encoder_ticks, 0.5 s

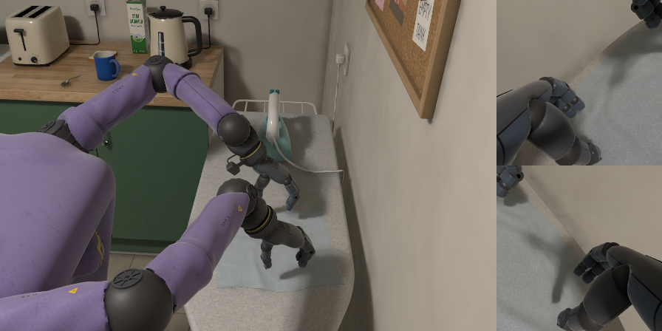R joints 114 -1 -99 75 69 -69 69, 608 87 932, 1 -1 -100, 97 24 1, 52, tips 17 7 106, 26 74 107, 7 74 107. L joints -49 123 61 112 71 -58 60, 583 286 928, 0 0 -100, -100 3 0, 52, tips 17 -7 106, 26 -74 107, 7 -74 107. Torso joints 218. Camera 576 -643 1616, -5 84 -54, 100 7 1
3349,2040,926,2906,2830,1266,2831,52,17,7,106,26,74,107,7,74,107,1494,3447,2739,3317,2857,1388,2727,52,17,-7,106,26,-74,107,7,-74,107,218

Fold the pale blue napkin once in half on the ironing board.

3311,2038,909,2911,2789,1293,2854,52,17,6,106,26,74,107,7,74,107,1459,3463,2716,3317,2799,1414,2775,52,17,-6,106,26,-74,107,7,-74,107,218
